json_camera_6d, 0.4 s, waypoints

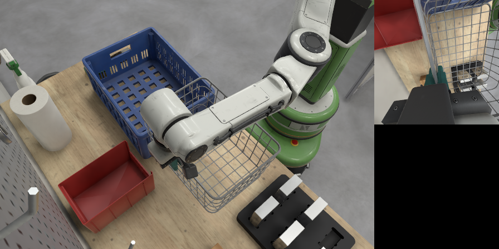R -27 92 759, 5 50 87, 78 -56 28, 8. Camera 971, 0 -53 -84
{"arm": {"position": [-0.027, 0.092, 0.759], "rotation": [-0.623, -0.660, 0.419, 0.780, -0.561, 0.276], "gripper": 0.008}}

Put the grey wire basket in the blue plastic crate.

{"arm": {"position": [-0.061, 0.033, 0.756], "rotation": [-0.635, -0.655, 0.410, 0.771, -0.573, 0.277], "gripper": 0.000}}
